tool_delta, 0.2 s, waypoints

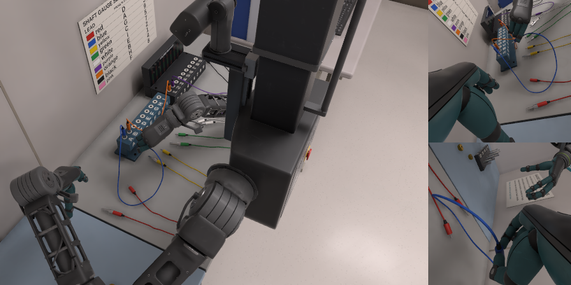R -208 1001 838, -62 76 18, -50 -21 -84, 2, tips 18 34 106, 19 58 108, 7 45 63, -10 43 55. L -350 922 588, 0 100 0, -10 0 -100, 96, tips 15 12 123, 21 -106 124, 4 -106 125, -13 -107 122. Base. Camera 1148, 3 76 65, 100 -3 0

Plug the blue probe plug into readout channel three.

R490459489502509515498t501512494i503487492m500500500r500500500 L500500500
